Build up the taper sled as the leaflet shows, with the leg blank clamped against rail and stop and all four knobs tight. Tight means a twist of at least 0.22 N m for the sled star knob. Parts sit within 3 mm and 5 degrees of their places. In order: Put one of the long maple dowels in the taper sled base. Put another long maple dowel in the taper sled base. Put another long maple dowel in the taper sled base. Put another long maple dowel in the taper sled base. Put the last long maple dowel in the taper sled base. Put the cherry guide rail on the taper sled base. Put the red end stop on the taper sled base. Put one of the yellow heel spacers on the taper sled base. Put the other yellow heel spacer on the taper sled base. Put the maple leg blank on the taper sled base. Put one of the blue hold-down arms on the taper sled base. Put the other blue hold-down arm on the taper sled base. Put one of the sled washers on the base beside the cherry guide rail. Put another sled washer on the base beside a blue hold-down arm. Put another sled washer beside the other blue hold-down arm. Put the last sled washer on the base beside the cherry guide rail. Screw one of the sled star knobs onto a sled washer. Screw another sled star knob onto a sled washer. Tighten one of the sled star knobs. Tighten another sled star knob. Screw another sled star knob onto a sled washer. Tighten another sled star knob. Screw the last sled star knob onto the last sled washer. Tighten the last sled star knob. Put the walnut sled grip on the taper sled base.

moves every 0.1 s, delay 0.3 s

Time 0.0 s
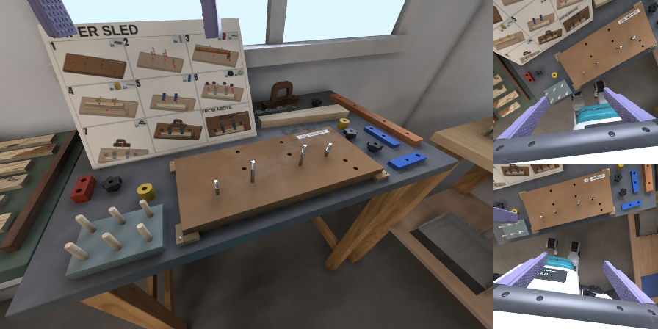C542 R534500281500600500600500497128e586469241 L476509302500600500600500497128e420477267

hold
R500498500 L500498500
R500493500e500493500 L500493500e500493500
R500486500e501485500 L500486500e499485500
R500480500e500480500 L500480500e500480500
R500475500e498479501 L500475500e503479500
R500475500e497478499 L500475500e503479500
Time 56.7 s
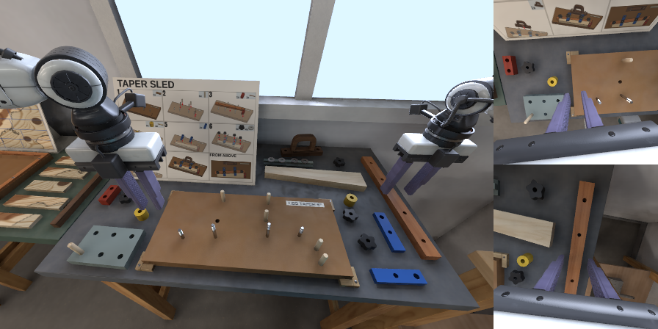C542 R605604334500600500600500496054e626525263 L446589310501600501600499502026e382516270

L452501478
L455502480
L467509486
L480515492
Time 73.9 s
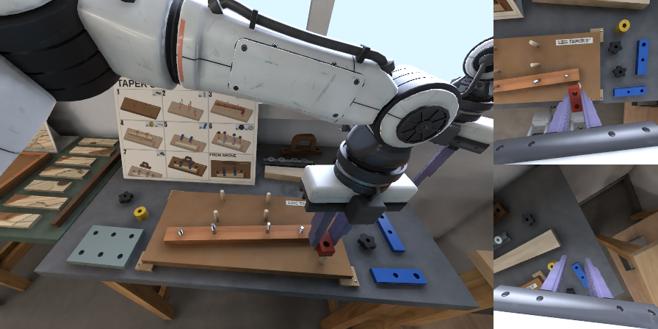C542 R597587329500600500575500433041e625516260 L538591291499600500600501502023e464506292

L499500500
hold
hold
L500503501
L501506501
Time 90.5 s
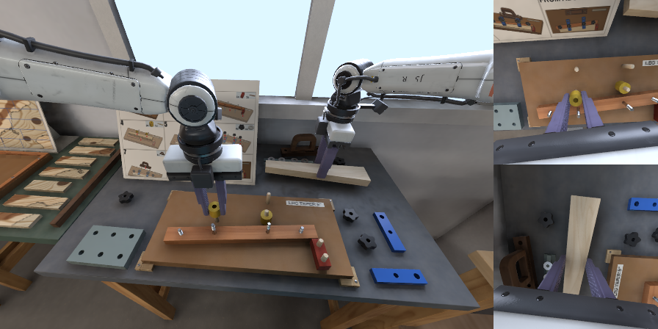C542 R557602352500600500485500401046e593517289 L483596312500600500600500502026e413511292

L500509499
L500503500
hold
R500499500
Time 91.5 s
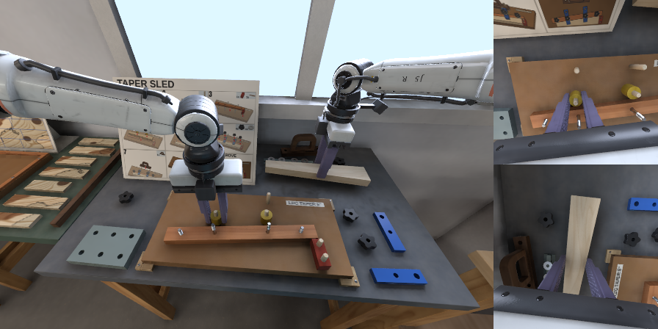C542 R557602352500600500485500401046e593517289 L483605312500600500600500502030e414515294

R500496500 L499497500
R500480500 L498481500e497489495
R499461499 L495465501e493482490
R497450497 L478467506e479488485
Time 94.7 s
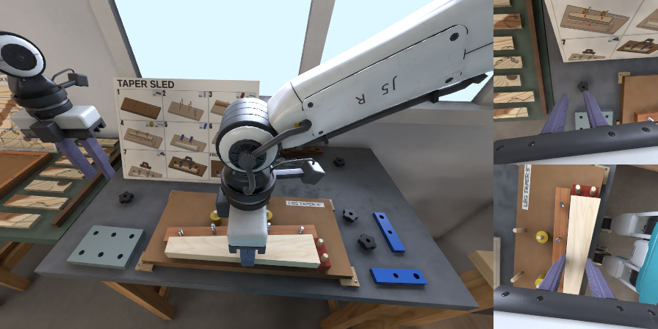C542 R502598292500600500498500400046e568494284 L410587332500600500600500502035e376521265

R504500503
R504500502
hold
R502499501500500500500
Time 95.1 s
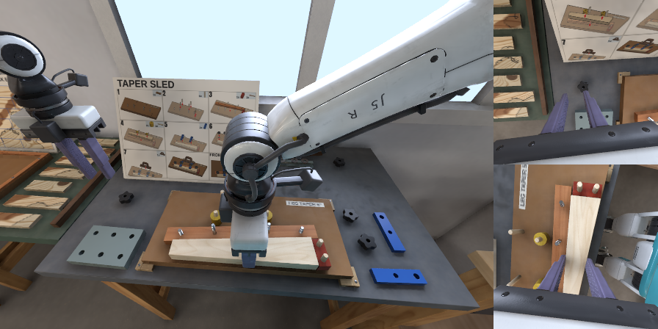C542 R503602292500600500498500400046e567496286 L410587332500600500600500502035e376521265

hold
hold
R502500501
R503500501
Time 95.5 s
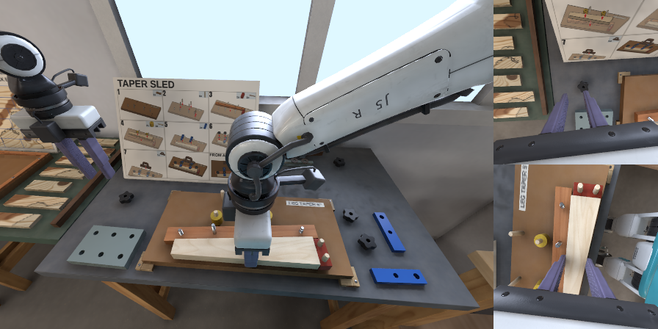C542 R504602292500600500498500400046e568496286 L410587332500600500600500502035e377521265

hold
hold
R503500501500500499514
R503500501500500499510
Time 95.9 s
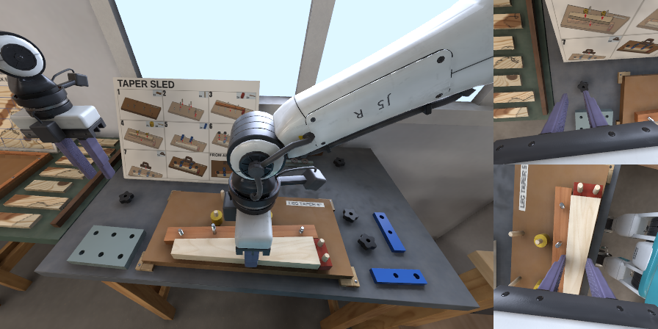C542 R504602292499600500498500400046e569496286 L410587332500600500600500502035e377521265

hold
hold
hold
hold
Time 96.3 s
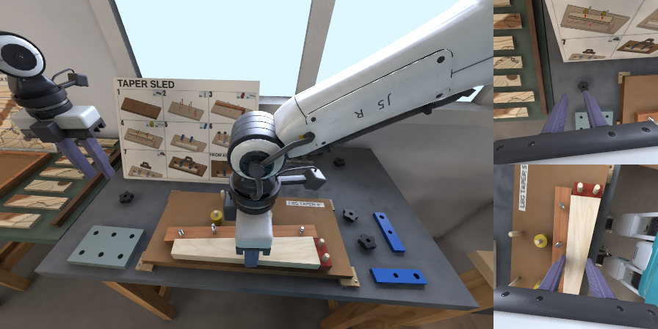C542 R504602293500600500498500400052e569496286 L410587332500600500600500502035e377521265

R501491499
R503475499e509488490
R513468499e520485485
R528472497
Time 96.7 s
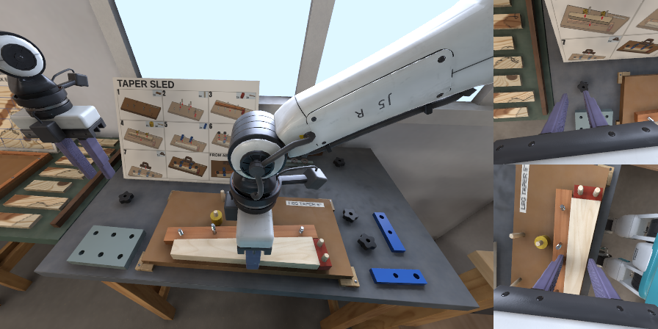C542 R505601293500600500498500400056e569496286 L410587332500600500600500502035e377521265

R541483494500500500488
R547496493
R549505494
R549510494e543508480
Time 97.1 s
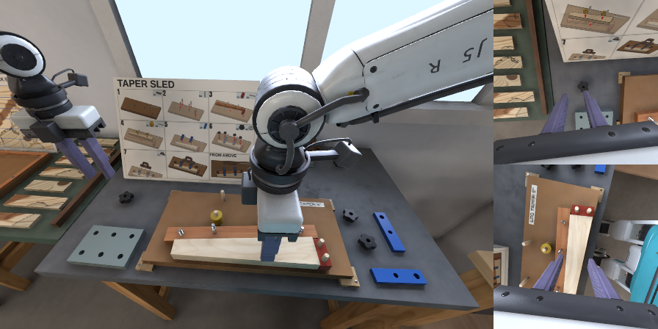C542 R513589292500600500498500400056e578491280 L410587332500600500600500502035e377521265

R549511493e541510477
R548511493e543516475
R548510494e548531476
R549510494e551545473
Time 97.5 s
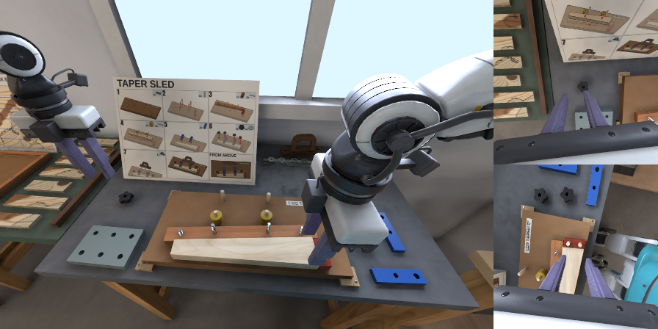C542 R535591289499600500498500400044e599493271 L410587332500600500600500502035e376521265

R550511494e548550467
R549511494e540550462
R548511494e531546458
R547512494
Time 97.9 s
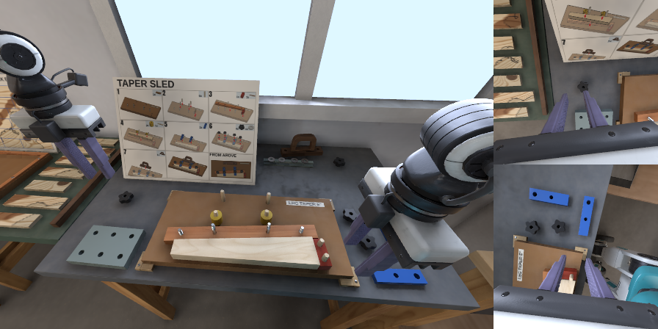C542 R556596286499600500498500400044e621507259 L410587332500600500600500502035e376521265

R538514495
R524517497
R512515499
R505507500
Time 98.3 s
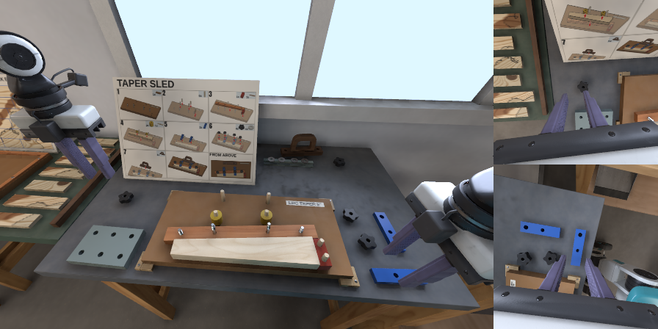C542 R576601283499600500498500400044e636528240 L410587332500600500600500502035e376521265

R501502500
R500500500
hold
R500506501
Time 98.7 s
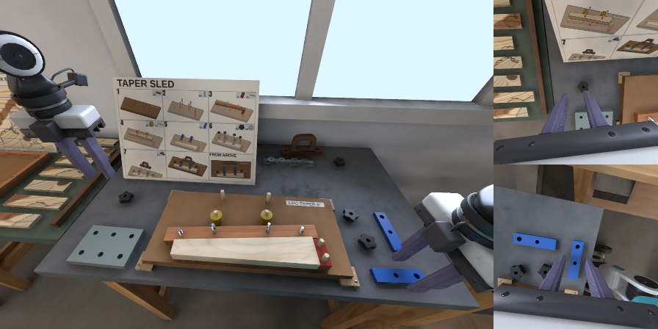C542 R581606283500600500498500400044e638534234 L410587332500600500600500502035e376521265

R499518501500501500500
R499519500500501500460
R500509500500500500460
R500502500500500500460
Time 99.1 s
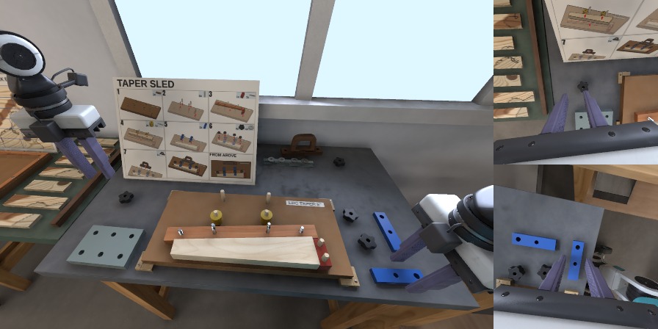C542 R581608283500600500498500400044e638534234 L410587332500600500600500502035e376521265

R500500500500500500468
hold
hold
R500493500
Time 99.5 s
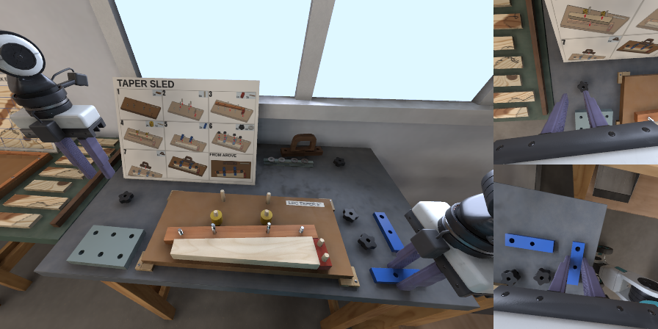C542 R581612283500600500497500400025e638534235 L410587332500600500600500502035e376521265

R500482500
R500481500
R500491500
hold
hold
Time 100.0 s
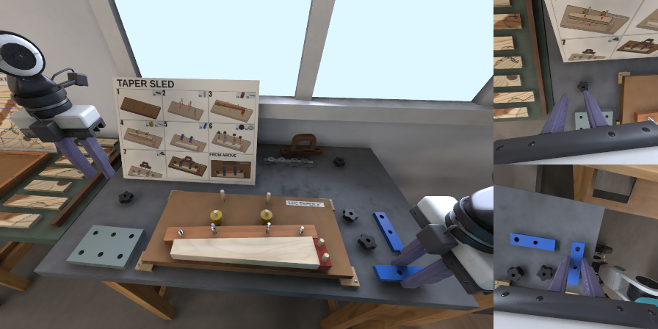C542 R581607283500600500497500400025e638534235 L410587332500600500600500502035e376521265

R500500500
R496492501500497500500
R490478504500493500500
R478473508500485500500
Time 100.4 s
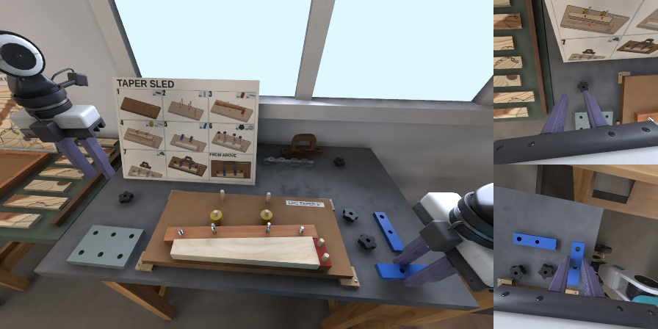C542 R581606283500600500497500400025e638534235 L410587332500600500600500502035e376521265

R465477512500476500500
R457484514500471500500
R454490515500469501500
R453492516500468501500
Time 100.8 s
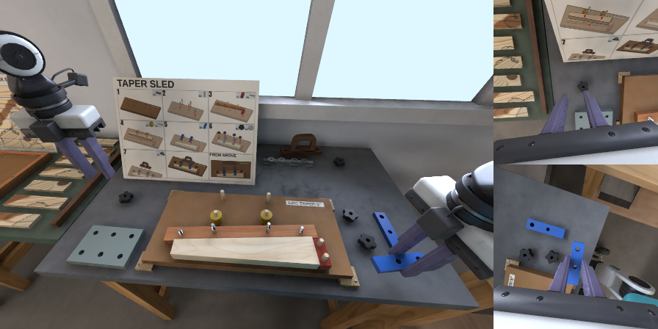C542 R574597285500600500514500401025e636528241 L410587332500600500600500502035e376521265

R453492516500467501500
R453492515500467501500
R453492516500468501500
R453492516500468501500
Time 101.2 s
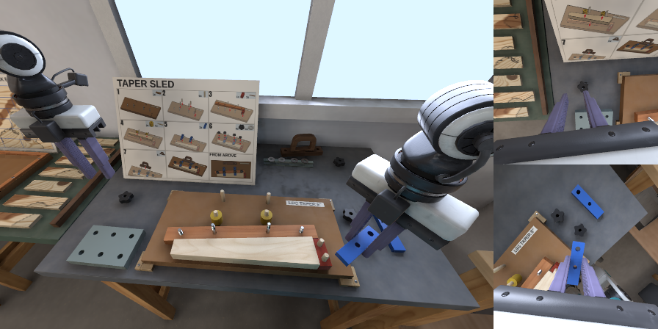C542 R553592292501600500559499419025e624516262 L410587332500600500600500502035e376521265

R453493516500468501500
R454493515500469501500e460496525
R456493515501470501500e461497521
R464498512501475501500e469502516
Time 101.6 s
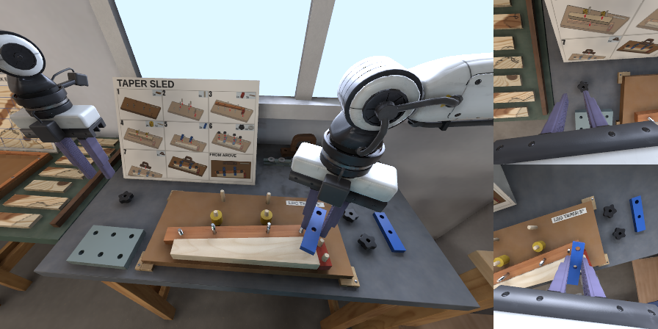C542 R533589299501600499590499457025e606512279 L410587332500600500600500502035e376521265

R477509508500484501500e480508512
R489512505500492501500e491507507
R497506502501497501500
R500501500
